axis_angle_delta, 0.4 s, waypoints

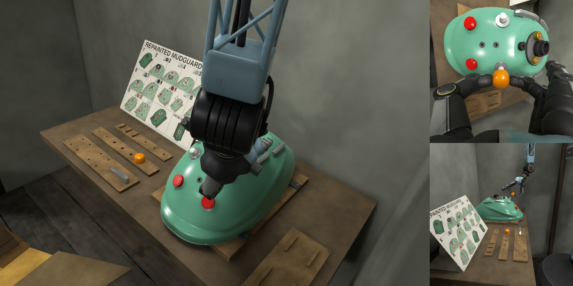R 566 -202 210, 51 31 -80, 84 -1 54, 29, tips 0 -28 157, 30 98 176, 0 24 160, -30 102 174. Base. Camera 148 -490 626, 64 52 -57, 66 -74 7

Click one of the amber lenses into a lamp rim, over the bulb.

position: 0.7 0.3 -0.9; rotation: -0.81 -0.44 -0.38 0.5; gripper: 1.4; thumb: 0.0 0.4 -0.2; index: 0.0 0.0 0.0; middle: 0.0 -0.7 -0.2; ring: 0.0 0.6 -0.4
base: 0.0 0.0 0.0
